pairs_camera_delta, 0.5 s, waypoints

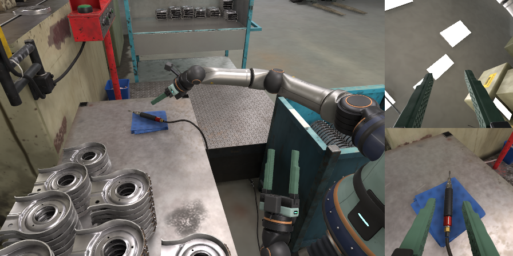R -142 -118 1083, -68 31 66, 48 -50 72, 42. L 218 65 637, 12 -98 14, -69 1 72, 50. Camera 1456, 0 -81 -59

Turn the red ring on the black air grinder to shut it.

R: position x=+12 y=-12 z=-16 rotation rx=-0.1 ry=+0.0 rz=-0.1 | L: position x=+0 y=+0 z=+0 rotation rx=+0.0 ry=+0.0 rz=-0.1
